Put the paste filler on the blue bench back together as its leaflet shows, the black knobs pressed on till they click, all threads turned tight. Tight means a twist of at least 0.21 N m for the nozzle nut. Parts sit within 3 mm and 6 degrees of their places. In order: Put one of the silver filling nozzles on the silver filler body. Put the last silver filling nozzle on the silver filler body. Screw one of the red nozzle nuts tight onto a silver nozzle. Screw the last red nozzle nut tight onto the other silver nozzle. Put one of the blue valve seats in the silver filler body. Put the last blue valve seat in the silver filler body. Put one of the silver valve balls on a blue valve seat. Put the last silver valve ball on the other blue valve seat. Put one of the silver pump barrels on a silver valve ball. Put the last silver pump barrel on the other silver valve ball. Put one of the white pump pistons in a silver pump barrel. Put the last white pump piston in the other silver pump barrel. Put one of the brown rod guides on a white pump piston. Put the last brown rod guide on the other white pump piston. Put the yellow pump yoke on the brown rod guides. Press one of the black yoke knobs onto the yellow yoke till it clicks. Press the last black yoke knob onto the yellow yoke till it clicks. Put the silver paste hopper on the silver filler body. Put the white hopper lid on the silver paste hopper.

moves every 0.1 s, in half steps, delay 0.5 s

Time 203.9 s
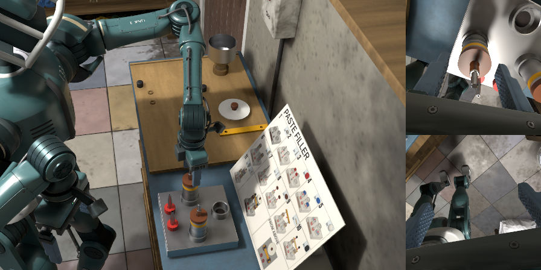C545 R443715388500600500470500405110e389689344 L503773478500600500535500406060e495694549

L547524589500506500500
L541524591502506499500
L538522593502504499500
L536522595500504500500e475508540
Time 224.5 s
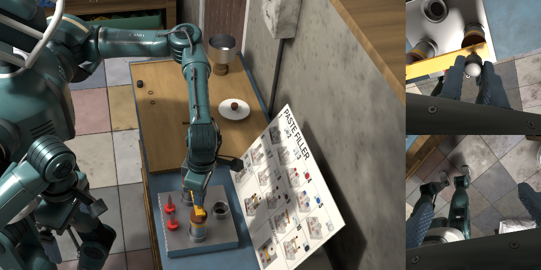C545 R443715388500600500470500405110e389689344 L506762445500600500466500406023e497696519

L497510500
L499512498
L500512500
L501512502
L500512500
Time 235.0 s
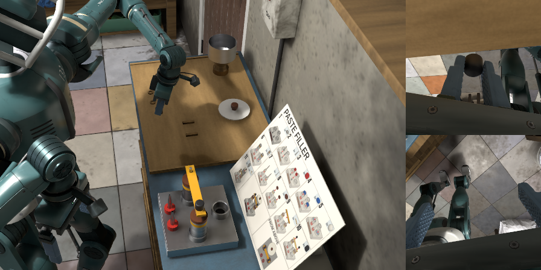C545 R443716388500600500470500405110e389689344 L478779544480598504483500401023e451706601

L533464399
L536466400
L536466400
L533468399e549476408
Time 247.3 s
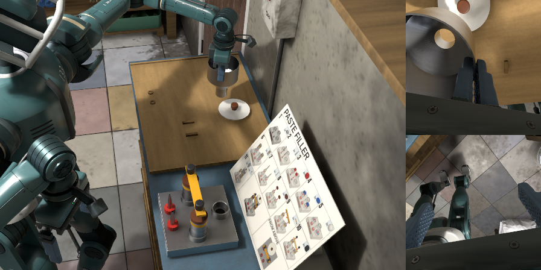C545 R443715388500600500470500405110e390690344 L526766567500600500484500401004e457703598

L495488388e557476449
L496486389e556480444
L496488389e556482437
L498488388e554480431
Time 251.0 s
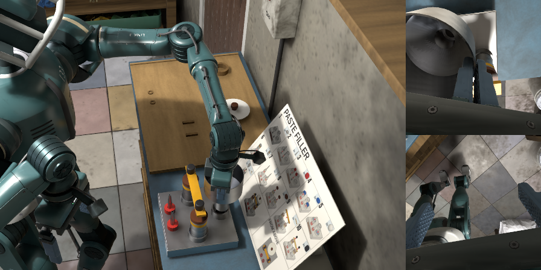C545 R443716388500600500470500405110e390690344 L520766451500600499484499401004e497697522

L501510502
L501510502
L501510502
L501510502
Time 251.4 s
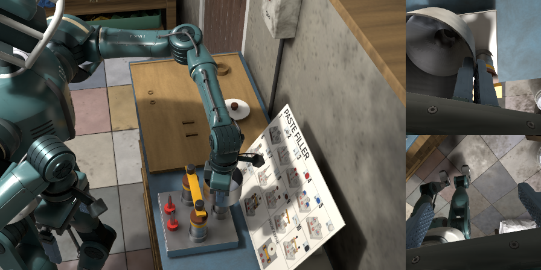C545 R443716388500600500470500405110e390690344 L519769451500600499484499401004e497698521

L500510500
L500508500
L500508500
hold
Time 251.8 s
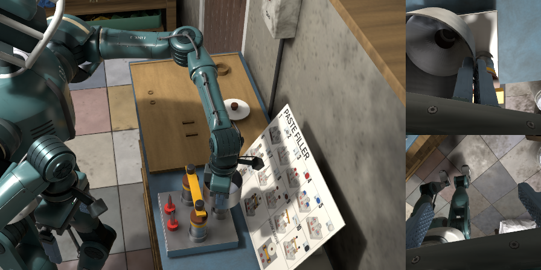C545 R443716388500600500470500405110e390690344 L520771451499600499484499401004e498700521

L501506502500500500500
hold
hold
L500498500
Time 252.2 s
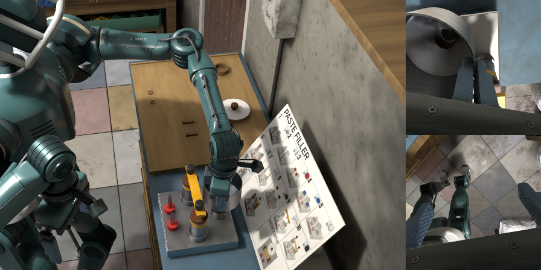C545 R443716388500600500470500405110e390690344 L520773451500600499484499401004e498700521

hold
hold
hold
L500502500500500500516
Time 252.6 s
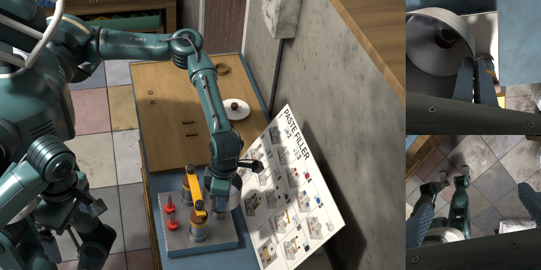C545 R443716388500600500470500405110e390690344 L520773451499600499484499401004e498701521

hold
L501504502
L500504500
hold
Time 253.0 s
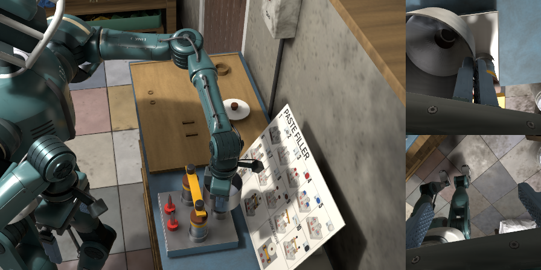C545 R443716388500600500470500405110e390690344 L520773451499600499484499401004e498701521

hold
hold
L498478501
L498450501
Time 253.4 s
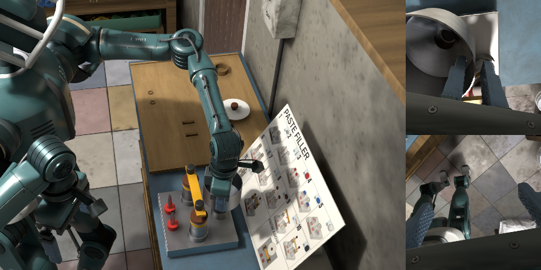C545 R443716388500600500470500405110e390690344 L520774451499600499484499401020e498701521

L501420502
L503408510e495448514
L504426544500498497500e496454545
L509460580e496474580
L512494602499496496500e494494598
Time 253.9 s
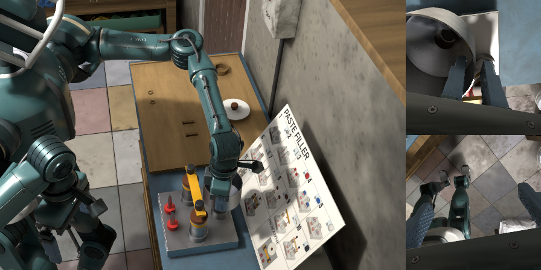C545 R443716388500600500470500405110e390690344 L520771451499600499484499401020e498699522

L513516607499496496526e488500600
L512528605499496496500
L514528604502496496500
L514528604500496497500
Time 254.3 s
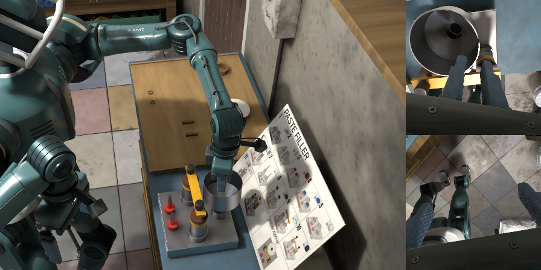C545 R443716388500600500470501405110e389690344 L520755457501600499485499401020e497690531

L512530605499496496500
L510530606501496494500e464514580
L512528605501496494500e459512577
L514526604499496496500e456512572
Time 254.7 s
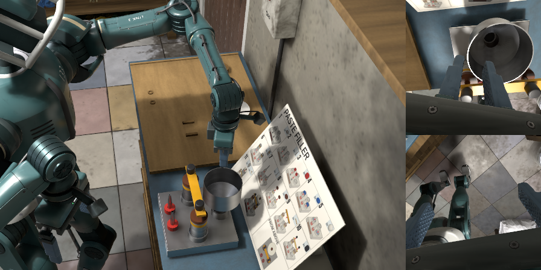C545 R443716388500600500470501405110e390690344 L523758479505600498487499401034e493692552

L512528605499496496500
L512528605502496496500
L512528605502496496500
L514528604501496494500
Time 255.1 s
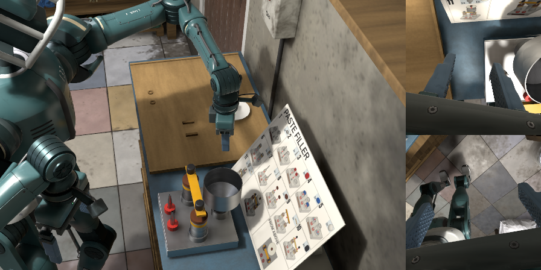C545 R443715388500600500470500405110e389690344 L526764502509600499490500400046e486695570

L514528604499496496500
L513528607499496496500
L512528605501496494500
L514528604501494494500
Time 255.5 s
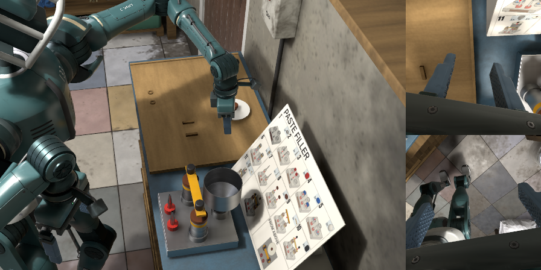C545 R443716388500600500470500405110e390690344 L529770524512599499493500400046e475699584

L514528604501496494500
L514528604501496494500
L513530599501496494500
L508532576
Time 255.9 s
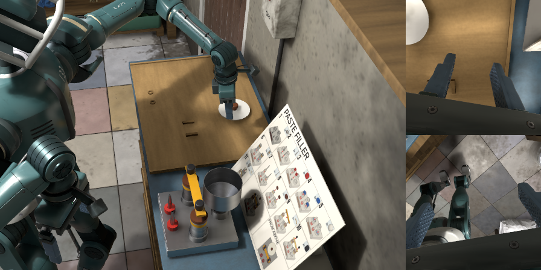C545 R443716388500600500470500405110e390690344 L532776547516599499496500400046e464704593

L505530548500498497500
L504518522
L500506507
hold
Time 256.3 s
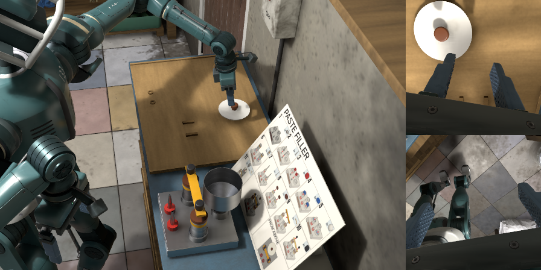C545 R443716388500600500470500405110e390690344 L535782569519598500499500400046e458706597

hold
L504516499e514496495
L508532501e521496492
L514546502
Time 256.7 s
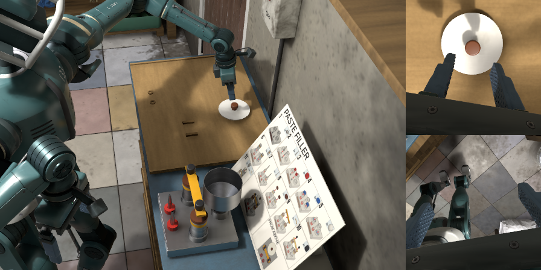C545 R443716388500600500470500405110e390690344 L537787578521598500501500400046e457707598

L514552502
L510550503
L508538501
L504522499
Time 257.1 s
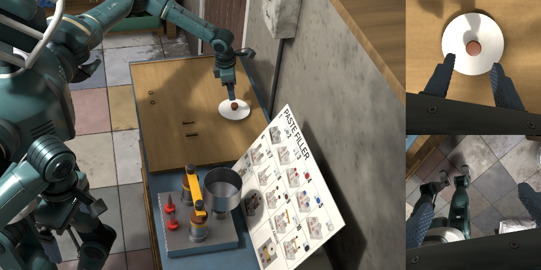C545 R443715388500600500470500405110e389690344 L537789578521598500500500400046e459706596

hold
hold
hold
L500500500500500500460
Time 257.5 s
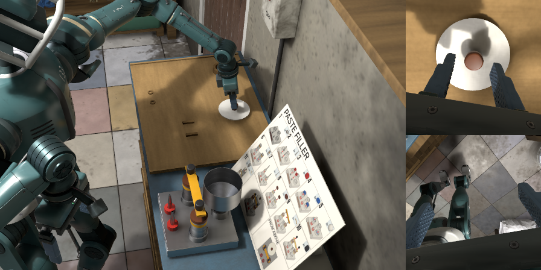C545 R443716388500600500470500405110e390690344 L539800579521598500501500400046e465708593

L500500500500500500460
L500500500500500500460
hold
hold
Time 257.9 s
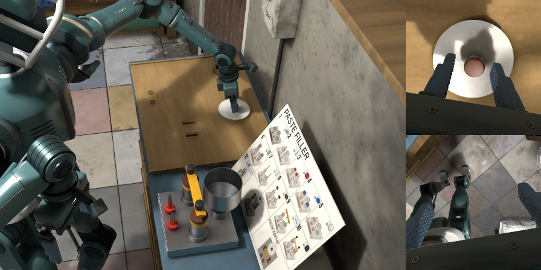C545 R443716388500600500470500405110e390690344 L540802579521598500501500400046e465709592

hold
L500490493
L497474482
L494460457
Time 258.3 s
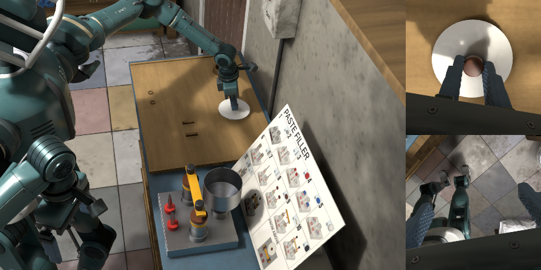C545 R443716388500600500470500405110e390690344 L540802579521598500501500400025e465709592

L488454429
L487452411
L485454405
Re500500500 L484454403e518484487
L487454403e524480482
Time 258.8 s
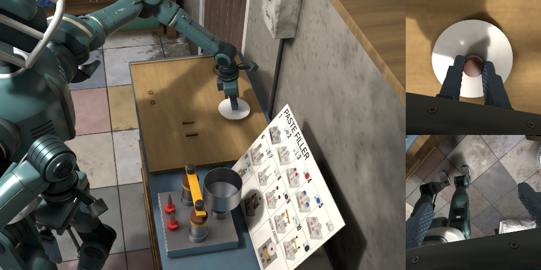C545 R443716388500600500470500405110e390690344 L539798576521598500501500400024e464707593

L487454403
L485454405
L484452403
L485454405
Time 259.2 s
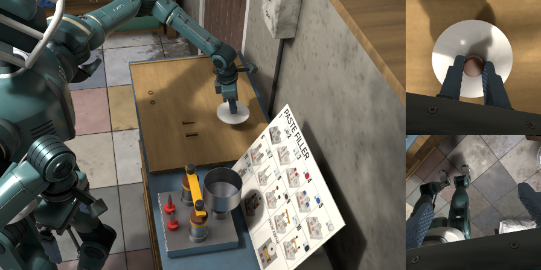C545 R443716388500600500470500405110e390690344 L536788557521598500501500400024e465705592

L485454405e541478458
L485454405e542472452
L486452402e543472447
L486452402500500500500e542476442
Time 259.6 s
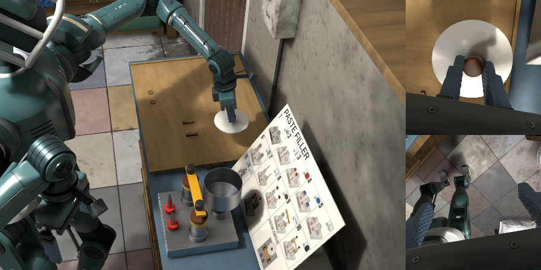C545 R443716388500600500470500405110e390690344 L533778537521598500501500400024e472702587

L485452405e540472436
L485454405e536470434
L487454403e534472428
L487454403e531474423
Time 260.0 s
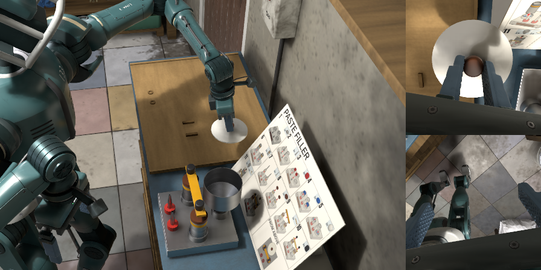C545 R443716388500600500470500405110e390690344 L530768516521598500501500400024e481696577

L486462402e527476421
L484476400e525484415
L487498418499500498500e519494427
L492528451
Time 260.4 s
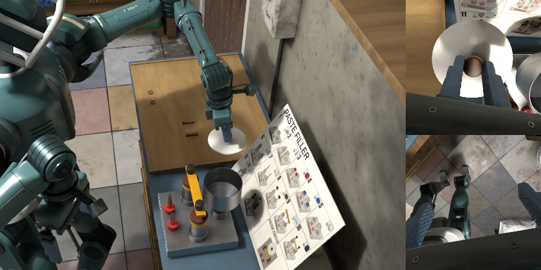C545 R443716388500600500470500405110e390690344 L526758495521598500501500400024e489690563

L497534482
L500520497
hold
hold
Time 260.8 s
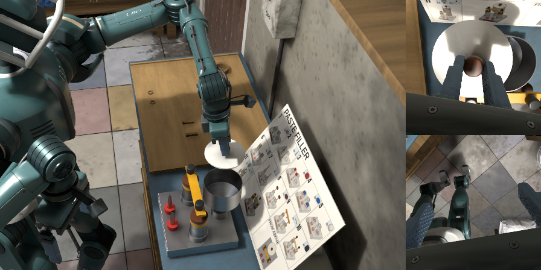C545 R443716388500600500470500405110e390690344 L523752475520598500501500400024e494687545

hold
L500502493
L500506480
L500510470
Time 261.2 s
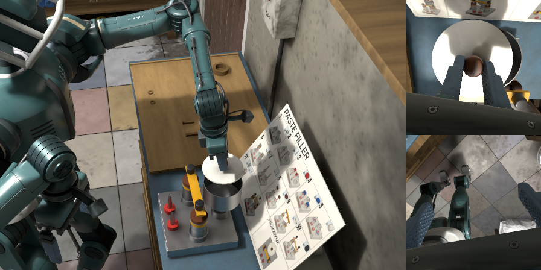C545 R443715388500600500470500405110e390690344 L522757470521598500501500400024e495689543

L501514467
L501514474
L501514487
L499512496
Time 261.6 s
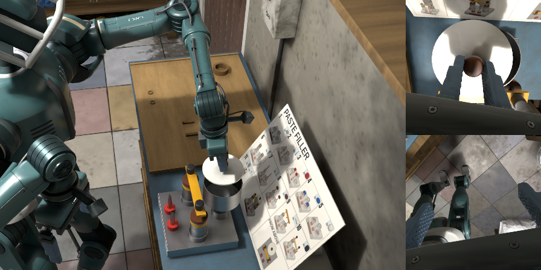C545 R443715388500600500470500405110e390690344 L522758469521598500501500400024e496689541

L500512500
L500508500
L500504500
hold
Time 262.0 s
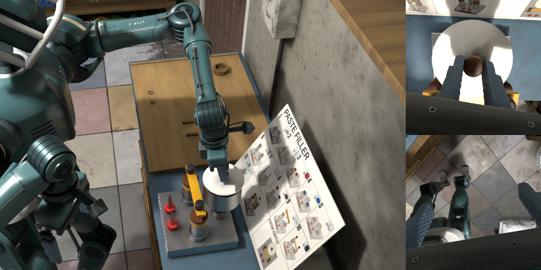C545 R443716388500600500470500405110e390690344 L522761463521598500501500400024e497691536

hold
L500504500500500500518
hold
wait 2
L498486501
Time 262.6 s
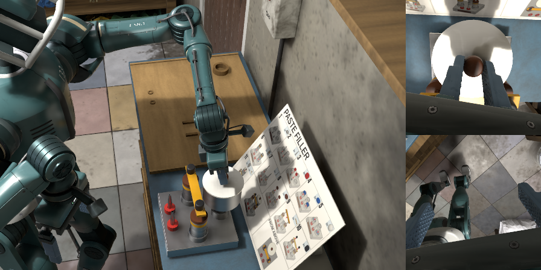C545 R443716388500600500470500405110e390690344 L522762463521598500501500400024e497692536

L500462500
L490436500
L470418502
L441424508e486452515
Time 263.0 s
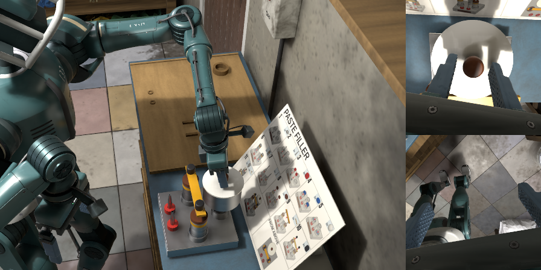C545 R443716388500600500470500405110e390690344 L522763463521598500501500400042e497692536

L414444511
L398466512
L392478511
L401486510
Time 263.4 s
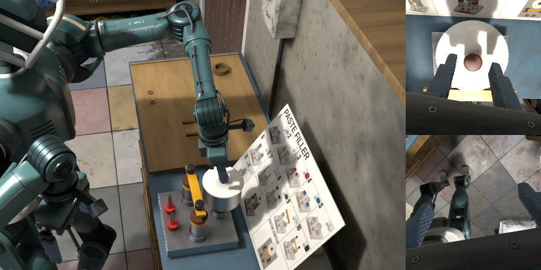C545 R443716388500600500470500405110e390690344 L520753463521598500501500400042e496687538

L421490508e492478496
L449494505
L477498502
hold
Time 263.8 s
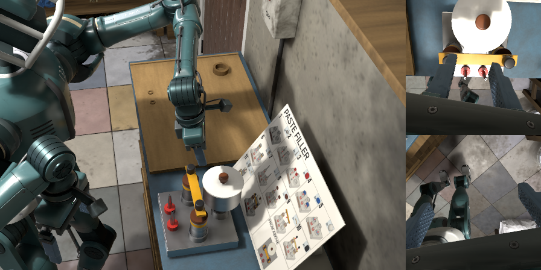C545 R443716388500600500470500405110e390690344 L502742466522598500500499400042e493680541

hold
hold
hold
hold
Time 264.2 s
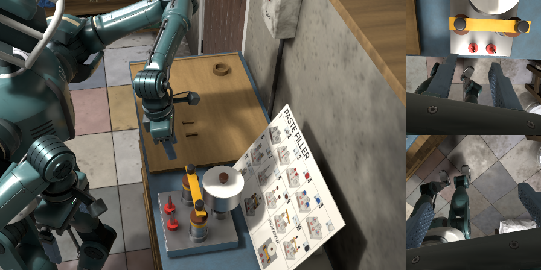C545 R443716388500600500470500405110e390690344 L487740467522598500500500400042e492676540

hold
hold
hold
hold
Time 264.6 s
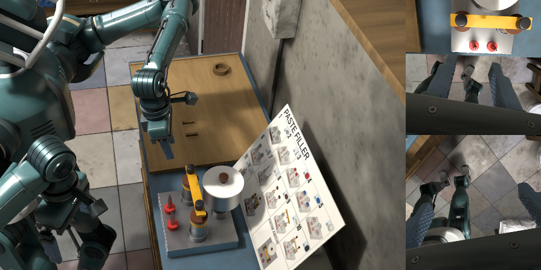C545 R443716388500600500470500405110e390690344 L487740467521598500501500400042e492677540

hold
hold
hold
hold
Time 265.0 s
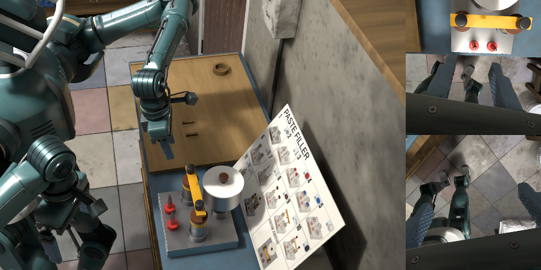C545 R443716388500600500470500405110e390690344 L487740467521598500501500400042e492677540

hold
hold
hold
hold
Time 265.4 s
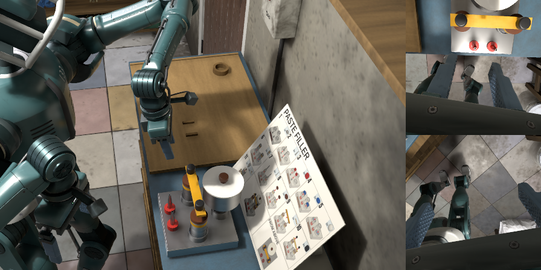C545 R443716388500600500470500405110e390690344 L487740467521598500501500400042e492677540

done
